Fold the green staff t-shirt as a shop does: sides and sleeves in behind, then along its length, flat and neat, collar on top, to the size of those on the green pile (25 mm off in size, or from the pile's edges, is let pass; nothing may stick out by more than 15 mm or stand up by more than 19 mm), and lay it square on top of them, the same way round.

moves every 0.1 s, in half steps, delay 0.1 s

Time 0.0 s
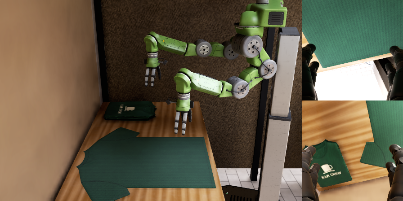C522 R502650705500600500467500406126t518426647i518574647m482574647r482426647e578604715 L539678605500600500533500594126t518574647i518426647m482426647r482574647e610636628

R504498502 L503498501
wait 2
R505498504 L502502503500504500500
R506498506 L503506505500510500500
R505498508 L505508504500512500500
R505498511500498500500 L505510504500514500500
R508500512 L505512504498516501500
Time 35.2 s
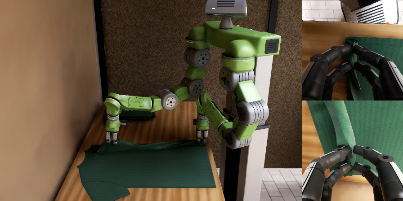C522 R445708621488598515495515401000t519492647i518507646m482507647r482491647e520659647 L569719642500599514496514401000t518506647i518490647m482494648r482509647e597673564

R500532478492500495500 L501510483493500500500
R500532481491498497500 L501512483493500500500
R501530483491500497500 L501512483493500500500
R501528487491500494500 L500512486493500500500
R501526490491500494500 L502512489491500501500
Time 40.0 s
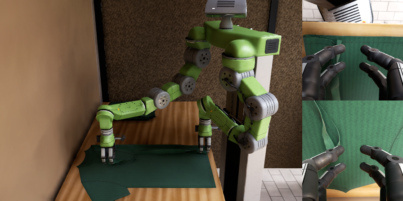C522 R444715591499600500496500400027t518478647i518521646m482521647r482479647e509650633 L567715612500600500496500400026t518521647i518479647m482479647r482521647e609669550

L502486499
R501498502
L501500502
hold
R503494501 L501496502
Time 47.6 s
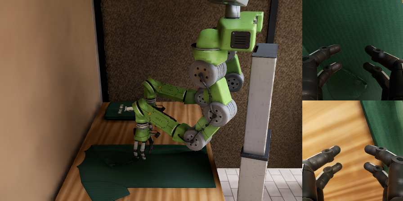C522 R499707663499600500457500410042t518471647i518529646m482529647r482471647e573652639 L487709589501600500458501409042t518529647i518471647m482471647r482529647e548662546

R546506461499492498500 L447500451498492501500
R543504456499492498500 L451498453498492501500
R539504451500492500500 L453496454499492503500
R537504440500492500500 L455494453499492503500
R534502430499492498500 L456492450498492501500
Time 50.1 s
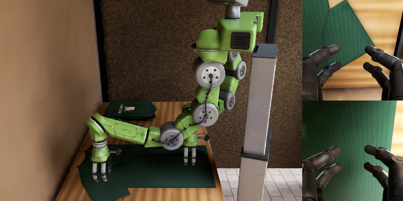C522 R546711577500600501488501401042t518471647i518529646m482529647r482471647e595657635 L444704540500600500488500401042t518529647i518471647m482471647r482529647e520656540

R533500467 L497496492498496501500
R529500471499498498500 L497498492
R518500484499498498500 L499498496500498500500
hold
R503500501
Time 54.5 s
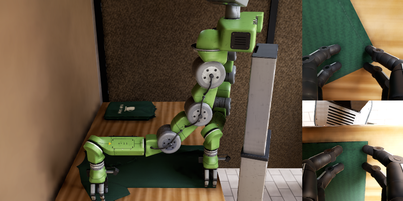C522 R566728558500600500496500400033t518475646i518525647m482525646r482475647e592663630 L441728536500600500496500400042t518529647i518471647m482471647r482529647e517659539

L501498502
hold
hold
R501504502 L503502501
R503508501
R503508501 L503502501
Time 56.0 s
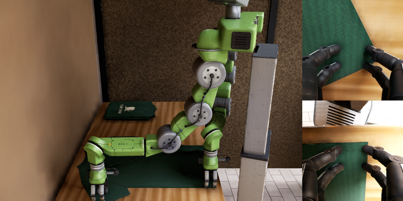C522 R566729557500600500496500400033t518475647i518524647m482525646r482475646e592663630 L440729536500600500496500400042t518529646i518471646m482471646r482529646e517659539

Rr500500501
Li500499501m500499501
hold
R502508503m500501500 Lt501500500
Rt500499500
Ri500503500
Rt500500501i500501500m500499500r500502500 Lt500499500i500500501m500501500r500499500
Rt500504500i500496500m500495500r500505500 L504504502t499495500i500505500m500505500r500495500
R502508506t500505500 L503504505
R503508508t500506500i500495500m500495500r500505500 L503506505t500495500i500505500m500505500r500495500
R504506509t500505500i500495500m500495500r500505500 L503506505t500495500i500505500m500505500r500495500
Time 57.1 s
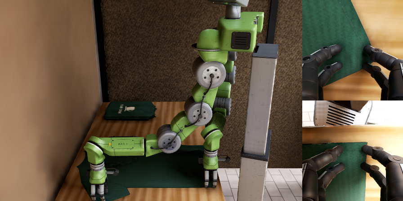C522 R566729558500600500496500400029t519478647i518523646m482522647r482478646e592663630 L440729536500600500496500400035t518525646i518474647m482474647r482526646e517659539

R502506511t500505500i500496500m500495500r500505500 L504504507i500505500m500505500
R501508509t500505500i500496500m500495500r500504500 L504506507t500496500i500505500m500505500r500496500
R503508508t500504500i500496500m500495500r500504500 L504506507t500496500i500505500m500505500r500495500
R503508508t500504500i500496500m500495500r500504500 L504506507t500496500i500505500m500505500
R501508509t500504500i500496500m500495500r500504500 L503506505t500496500i500504500m500504500r500496500
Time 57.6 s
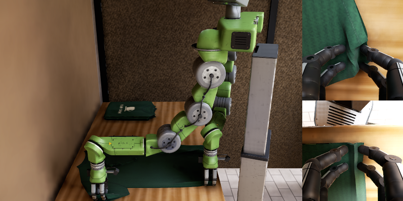C522 R566729559500600500496500400015t518486646i518517646m482515647r482484646e592663632 L440729538500600500496500400023t518519646i518480646m482480646r482520646e517659540

R502508511t500504500i500496500m500495500r500504500 L503506505t500496500i500504500m500504500r500496500
R502506511t500504500i500496500m500495500 L503506505t500496500i500504500m500504500r500496500
R503506508t500503501i500496501m500495500r500503501 L504506507t500496500i500504500m500504500r500496500
R502508506t500503501i500496500m500495500r500503501 L504506507t500496500i500504500m500504500r500496500
Rt500504500i500495500m500495500r500504500 L504506507t500496500i500504500m500504500r500496500
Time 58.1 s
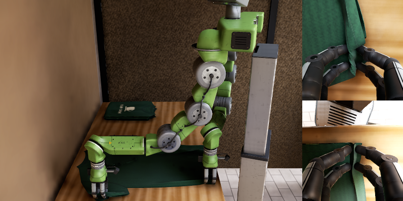C522 R566729561500600500496500400004t518492646i518512647m482509647r482489646e593663633 L440729539500600500496500400011t518513646i518486646m482486646r482514646e517659540

Rt500505500i500494500m500494500r500505500 L504506507t500496500i500504500m500504500r500496500
Rt500501499m500498499r500506499 L504506507t500496500i500504500m500504500r500496500
Rt500500499i500498499r500507499 Lt500496500i500504500m500504500r500496500
R502508506t500509496i500487494m500486494r500512495 L504508502t500496500i500504500m500504500r500495500
Rt500519491i500475486m500473486r500524487 Lt500501500i500505500m500504500r500495500
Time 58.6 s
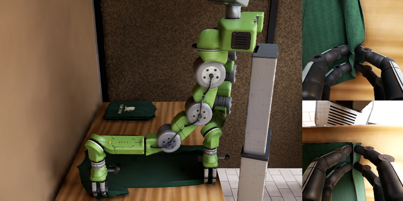C522 R566728561500600499496499400002t518492647i518510648m482509648r482491648e593663633 L441729540500600500496500400002t518508647i518490646m482491646r482509647e517659541

R502508503t500526485i500464477m500462475r500534477 Li500501500m500505500r500494500
Rt500526485m500462475r500535477 L504508502m500506500r500493500
Ri500464477 Lt500498499i500503498m500504498r500496498
Rr500534477 L504508502t500488495i500517492m500517491r500482490
Lt500479490i500529484m500529482r500470481
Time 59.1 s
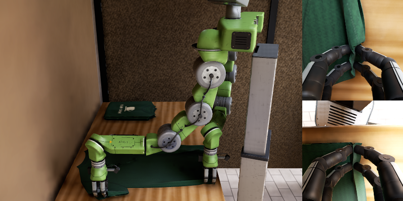C522 R566728561500600500496500400000t518494647i518509647m482508647r482492647e593663633 L441728541499600500496500400002t518509647i518492646m482492648r482508648e517660541

Lt500475486i500535478m500536477r500463476
Lm500535477
Lr500464476
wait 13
R502504503 L504498502500502500500
R502500506 L505492504
R502496506 L503482505
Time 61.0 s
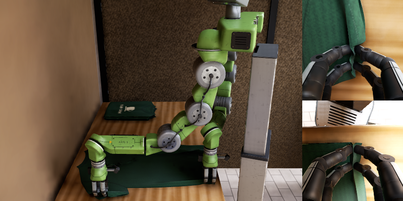C522 R566728561500600500496500400000t518494647i518509647m482508647r482492647e593663633 L441728541500600500495500400000t518509647i518492646m482492647r482508647e518660541

R503492505 L502474506
R503488505 L504470509
R503486505 L505468511501500502500
R502486506 L503464512
R503486508 L503464515
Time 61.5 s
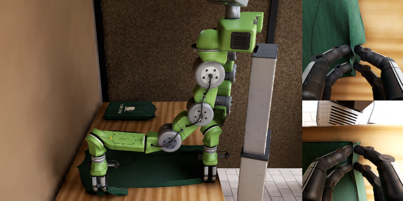C522 R566726563500600500496500400000t518494647i518509647m482508647r482492647e594663635 L441722543499600500495500400000t518509647i518492646m482492647r482508647e519659541

R502486511 L503462519499500503500
R502486511 L504460524
R503486512 L504460528499500503500
R504488514 L504460531
R503490515 L506464534501500502500
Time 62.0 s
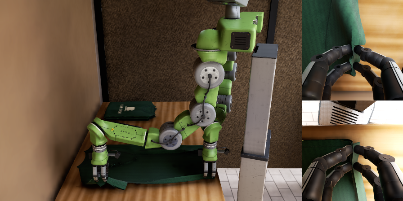C522 R566722565500600500496500400000t518494647i518509647m482508647r482492647e595661637 L441712548497600500495500400000t518509647i518492646m482492647r482508647e520658543

R504490517 L504466536502500503500
R503490515 L502472537
R502492513 L504474536499500503500
R504496514 L505478537
R504494514 L505480537501500502500
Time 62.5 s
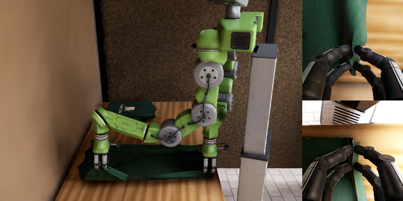C522 R566719569500600500496500400000t518494647i518509647m482508647r482492647e596660640 L442703557494600500495500400000t518509647i518493646m482492647r482508647e520656546

R503494512 L504482536
R503496512 L504484536501500502500
R502498511 L504486531
R502498511 L503490527501500502500
R503498508 L503492522
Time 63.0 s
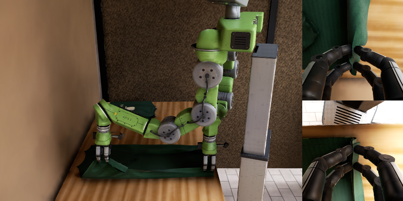C522 R566718572500600500496500400000t518494647i518509647m482508647r482492647e597660643 L442699567493600500495500400000t518509647i518492646m482492647r482508647e520654549

R503498505 L503492519
hold
R501500502 L502498503
hold
hold
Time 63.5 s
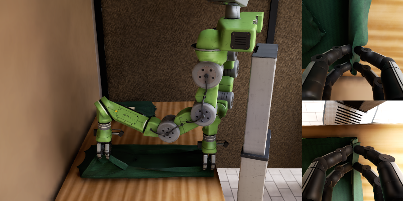C522 R566718574500600500496500400000t518494647i518509647m482508647r482492647e598660644 L442698571492600501495500400000t518509647i518492646m482492647r482508647e520654551

hold
hold
L502498499498500501500
L501498497
hold
hold
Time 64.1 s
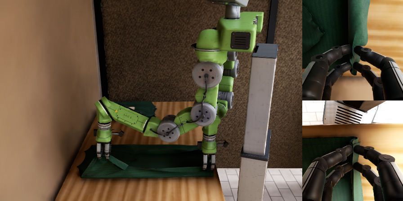C522 R566718574500600500496500400000t518494647i518509647m482508647r482492647e598660644 L442698571492600500495500400000t518508647i518492646m482492647r482508647e520654551

hold
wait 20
R503498501 L503498508
R502498503 L504498517
R503498505 L504496524501500502500
R503496505 L503496527
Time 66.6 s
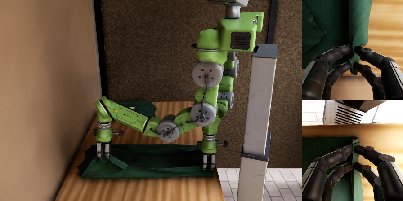C522 R566718574500600500496500400000t518494647i518509647m482508647r482492647e598660644 L442698572492600500495500400000t518508647i518492646m482492647r482508647e520654551

R502496506 L502496529
R502498506 L502496532
R503498508 L504496536501498502500
R504498509 L503496538
R504498509 L503496541501500502500
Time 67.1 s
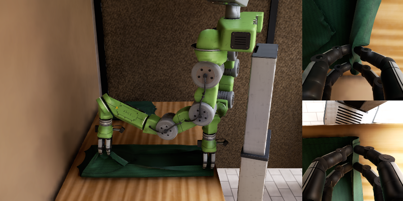C522 R566717576500600500496500400000t518494647i518509647m482508647r482492647e599659645 L443697580491600500496500400000t518508647i518492646m482492647r482508647e519653554

R502500511 L504496543
R502500511 L503498546501500502500
R503500512 L503500546
R503502512 L503508546
R504504514 L504514547
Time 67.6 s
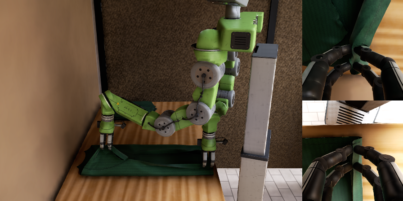C522 R567717578500600500496500400000t518494647i518509647m482508647r482492647e600659648 L443697592490599501496500400000t518509647i518493646m482492647r482508647e517651559

R504504514e507488510 L503520546
R504506514e507488510 L503526546
R502508513e507498510 L506528542e498498511
R503510515 L505528537
R503506512 L503526534
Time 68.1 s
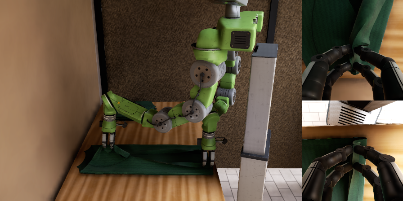C522 R567719582500600500496500400000t518494647i518509647m482508647r482492647e602657651 L443704604490600501496500400000t518509647i518492646m482492647r482508647e516650565

R503508512 L504530531
R503510512 L502532529500500500500
R502510513 L503530527
R503508512 L503528522502500499500
R504508509 L502528518
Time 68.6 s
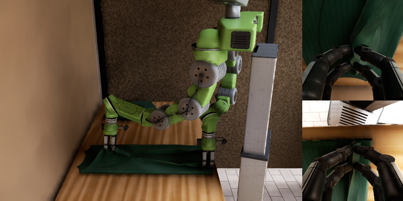C522 R567721586500600500496500400000t518494647i518509647m482508647r482492647e604657653 L444712613490600500496500400000t518509647i518492646m482492647r482508647e514649570

R502508506 L503524515502500499500
R502510506 L503522512
R502508506 L502520511
R502506506 L501518509500500500500
R501506504 L502516506
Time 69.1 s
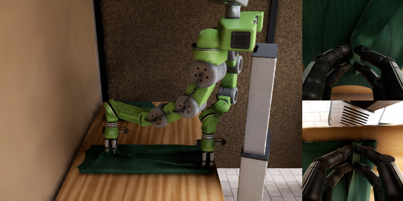C522 R567724588500600500496500400000t518494647i518509647m482508647r482492647e606657655 L444719617492600501496501400000t518509647i518493646m482492647r482508647e512648572

R502506503 L502514503500500500500
R502506503 L502512503
L502510503
R503502501
hold
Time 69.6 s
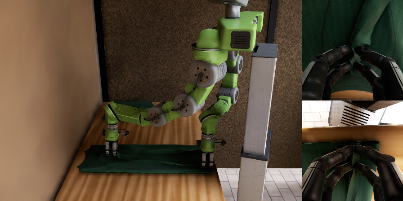C522 R567725590500600500496500400000t518494647i518509647m482508647r482492647e606657656 L444723619492600501496500400000t518509647i518493646m482492647r482508647e510647574

R502500499 L500498500500500500500
hold
L502498499
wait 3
R501500497
hold
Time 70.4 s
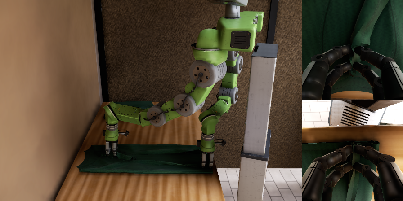C522 R567725590500600500496500400000t518494647i518509647m482508647r482492647e606657656 L444723619492600501495500400000t518509647i518493646m482492647r482508647e510647574

hold
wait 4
R502498499t500525485m500463476r500534478 L502500499499500498500t500476486r500464477
R502494499t500514491i500476486m500475485r500522486 Lt500484491i500524486m500525485r500474485
R502492499t500494498i500500496m500500496r500499496 L501500502t500500497i500503496m500504495r500496495
R501492502t500479500i500518500m500519499r500481500 L501500502499500503500t500511499i500488500m500489499r500511499
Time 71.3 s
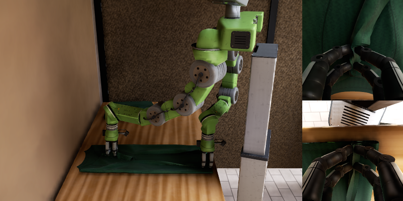C522 R567725589500600500496500400000t518494647i518509647m482508647r482492647e606657655 L444724619493600500495500400000t518509647i518493646m482492647r482508647e510646574

R502492503t500477501i500522501m500523500r500478501 L502500503501500504500t500512500i500485501m500486500r500514500
R502494503i500520502m500521501r500480502 L503500505502498506500t500511502i500485502m500486502r500515502
R502494503t500494500i500508500m500509500r500492500 L503500508t500504501i500493501m500493501r500507501
R502492503m500502500 L503500508501500504500i500498500m500499500r500502500
R501492502t500501500 L502498511500500507500m500501500r500499500
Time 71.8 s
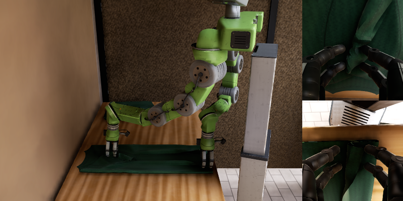C522 R567723590500600500496500400043t518470647i518530647m482530646r482470647e607656656 L444724620490599500496500400027t518522647i518478647m482478646r482522647e511647575

R500494500 L504498514501500509500t500499500
R502494499 L504498517501502509500
R502494499 L503498519501500509500
L504498524499500510500
R502498499 L505498526500500512500
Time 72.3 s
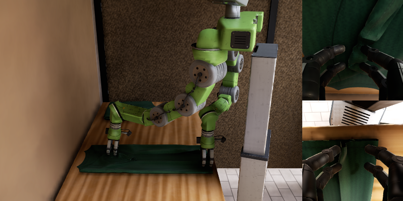C522 R567721591500600500496500400042t518471647i518529646m482530646r482471646e607656657 L444724625483598501496500400027t518521647i518478646m482479646r482521647e514648576

L504498524501500509500
L505498526501500509500
L503496527501500509500
L503496527501500509500
L503492522502500511500
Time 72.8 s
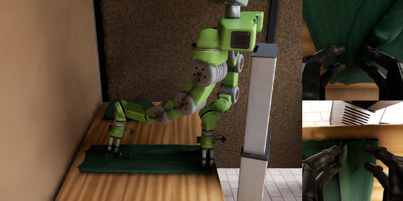C522 R567721591500600500496500400042t518471647i518529646m482530646r482471646e607656657 L445724632474597501496500400026t518521647i518478646m482479646r482521647e516648580

L503486519501500509500
L504476517500500507500
L503466512502500506500
L503458508
L502452503
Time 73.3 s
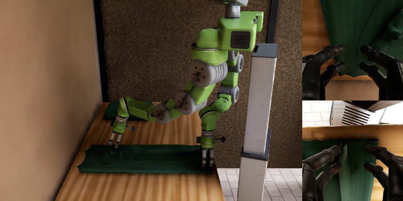C522 R567721591500600500496500400042t518471647i518529646m482530646r482471646e607656656 L445719638467594502496500400026t518521647i518478646m482479646r482521647e518648581

L501450502
L499456498
L499474498
L501492497
hold
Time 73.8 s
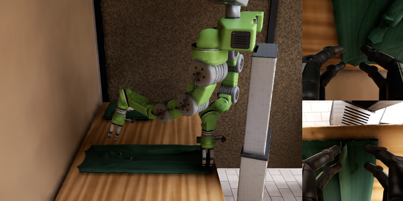C522 R568721591500600500496500400042t518471647i518529646m482530646r482471646e607656656 L445708639466594502496501400026t518521647i518478646m482479646r482521647e518646581

hold
L502500489498502497500t500497500i500502500m500502500r500497500
Re500498500 L503500479498504494500t500495500i500505500m500504500r500495500e495508492
L503502472498504489500t500495500m500504500r500495500e494508487
L501506466498504487500t500495500i500505500m500504500r500495500
L500508464497506485500t500495500i500505500m500504500r500495500
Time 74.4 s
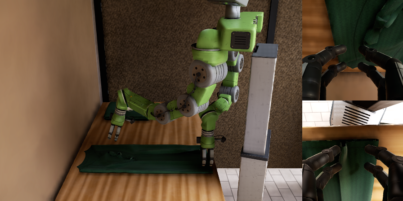C522 R568721591500600500496500400042t518471647i518529646m482530646r482471646e607656657 L445708635471596501494499400018t518517647i518482646m482482646r482517647e518648580

L502514463496508483500t500495500i500505500m500504500r500495500
L502516463498508482500i500505500m500504500r500496500
L501520466498508482500i500504500m500504500r500497500
L503522472496508483500t500497499i500504499m500504499r500496499
L504524473497508485500t500493498i500508497m500508497r500491497
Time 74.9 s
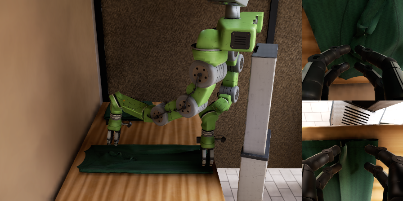C522 R567721591500600500496500400042t518471647i518529646m482530646r482471646e607656656 L446713626486599501487499401005t518510647i518489647m482488646r482511647e514647576

L503526479498508487500t500501500i500500501m500501500r500500501
L504526483500508488500t500503501i500498501r500502501
L502520489499506491500t500503501
L503518491500504493500m500499501r500502500
hold
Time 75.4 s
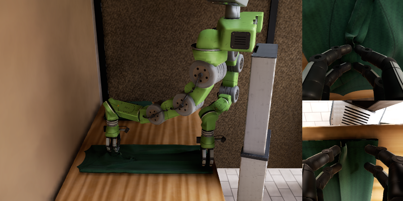C522 R567721591500600500496500400042t518471647i518529646m482530646r482471646e607656657 L447720621498600499479499402003t518510647i518490646m482490646r482509647e509645576

hold
L502498499
hold
hold
L502504499
L502510499
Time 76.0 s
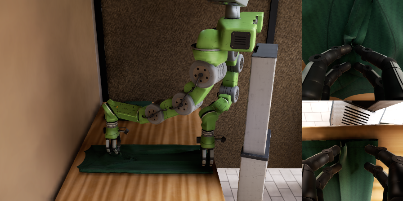C522 R568721591500600500496500400042t518471647i518529646m482530646r482471646e607656657 L447721620500600500478500402004t518510647i518490646m482490647r482510647e508645576

L502512499
L501512497
L501510497
L502508499
hold
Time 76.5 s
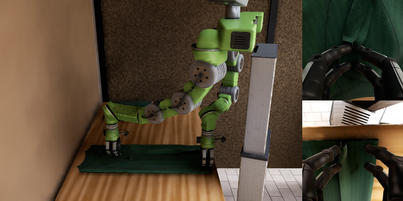C522 R567721591500600500496500400042t518471647i518529646m482530646r482471646e607656657 L447725620500600500478500402004t518510647i518490646m482490647r482510647e508645576

hold
hold
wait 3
L502500499
L502502499
hold
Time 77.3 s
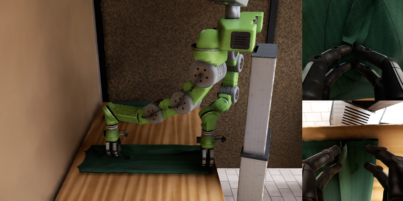C522 R567721591500600500496500400042t518471647i518529646m482530646r482471646e607656657 L447725620500600500478500402004t518510647i518490646m482490647r482510647e508645576

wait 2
L501502497
hold
L503502498
L503502498
L502502499
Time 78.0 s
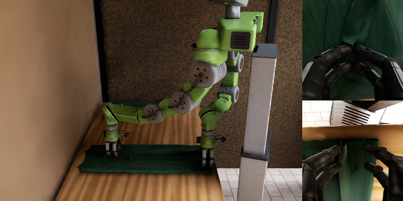C522 R567721591500600500496500400042t518471647i518529646m482530646r482471646e607656657 L447726620500600500478500402004t518510647i518490646m482490647r482510647e507644576

hold
hold
hold
L503500501e498490504
L505500504
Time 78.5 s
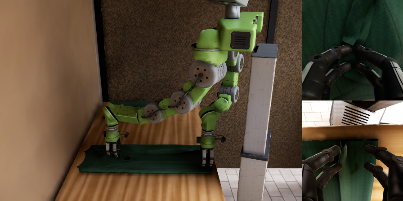C522 R567721591500600500496500400042t518471647i518529646m482530646r482471646e607656657 L447726620500600500478500402004t518510647i518490646m482490647r482510647e507644577

L505500508
L508500512i500499501
L507498515
L508498516501500502500
L509498518
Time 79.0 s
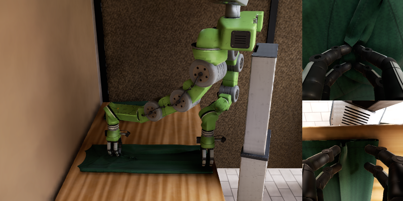C522 R567721591500600500496500400042t518471647i518529646m482530646r482471646e607655656 L448726623500600500479500402004t518510647i518490647m482490646r482510647e507642578

L509500518499500503500
L506498517499500503500
L508498519502500503500
L509498518i500500499
L509498518499500503500
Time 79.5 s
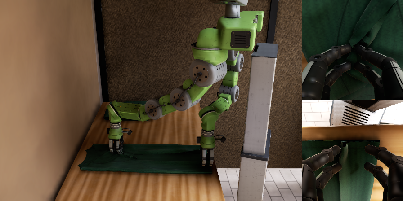C522 R567721591500600500496500400042t518471647i518529646m482530646r482471646e607655657 L450727629497600500478500402004t518510647i518490647m482490646r482510647e508642581

L508496519499500503500
L509496518501500504500
L508494516502500506500
L508492516501500504500
L508488516501500504500
